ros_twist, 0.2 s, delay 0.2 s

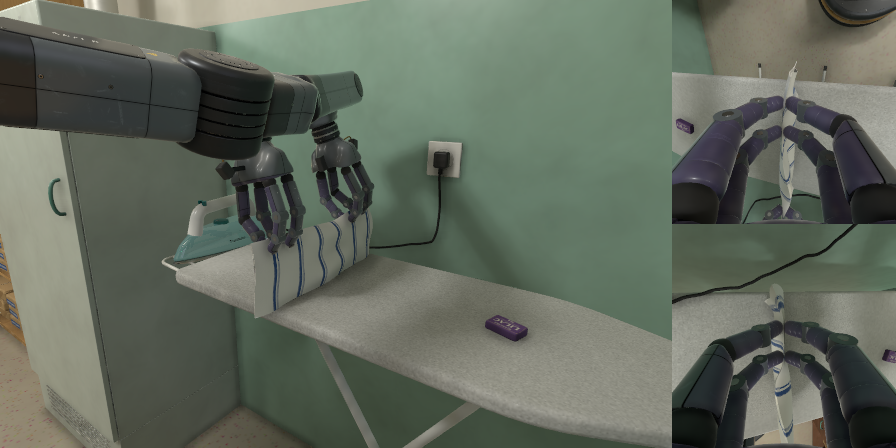R 844 -265 1005, 24 -24 -94, -3 -97 24, 0, tips 23 -9 174, 22 8 174, -22 8 174, -22 -9 174. L 583 -267 1005, 1 -24 -97, 0 97 -24, 0, tips 22 10 177, 22 -9 177, -22 -10 177, -22 8 177. Camera 67 -763 1240, 79 55 -27, 58 -82 1

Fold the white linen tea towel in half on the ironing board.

right_twist: {linear: {x: -0.002, y: 0.128, z: -0.103}, angular: {x: -0.45, y: -0.09, z: -0.08}}
right_gripper: {position: 0.000}
right_thumb: {thumb_x: 0.000, thumb_y: 0.000, thumb_z: 0.000}
right_index: {index_x: 0.000, index_y: 0.000, index_z: 0.000}
right_middle: {middle_x: 0.000, middle_y: 0.000, middle_z: 0.000}
right_ring: {ring_x: 0.000, ring_y: 0.000, ring_z: 0.000}
left_twist: {linear: {x: -0.005, y: 0.129, z: -0.106}, angular: {x: -0.45, y: 0.00, z: -0.03}}
left_gripper: {position: 0.000}
left_thumb: {thumb_x: 0.000, thumb_y: 0.000, thumb_z: 0.000}
left_index: {index_x: 0.000, index_y: 0.000, index_z: 0.000}
left_middle: {middle_x: 0.000, middle_y: 0.000, middle_z: 0.000}
left_ring: {ring_x: 0.000, ring_y: 0.000, ring_z: 0.000}
